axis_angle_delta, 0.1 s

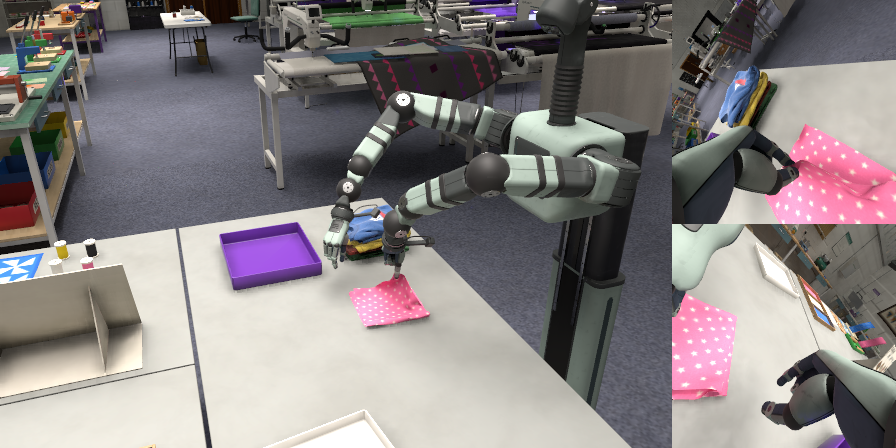R 589 -170 103, 0 0 -100, 70 71 0, 15, tips 13 20 104, 13 59 105, 6 37 62, -8 34 55. L 454 -77 87, 4 13 -99, 26 96 14, 0, tips 12 -35 103, 15 -42 104, 5 -38 52, -8 -36 47. Base. Camera 989 1164 893, -26 -86 -44, -95 30 -3

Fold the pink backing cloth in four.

right position: 0.0 0.0 0.0; gripper: 1.5; thumb: 0.0 0.0 0.0; index: 0.0 0.0 0.0; middle: 0.0 0.0 0.0; ring: 0.0 0.0 0.0
left position: -1.0 -1.0 -0.8; rotation: 0.58 0.03 -0.82 1.8; thumb: 0.2 -0.7 -0.3; index: 0.1 0.7 -0.3; middle: 0.0 0.0 0.0; ring: 0.0 0.0 0.0
base: 0.0 0.0 0.0
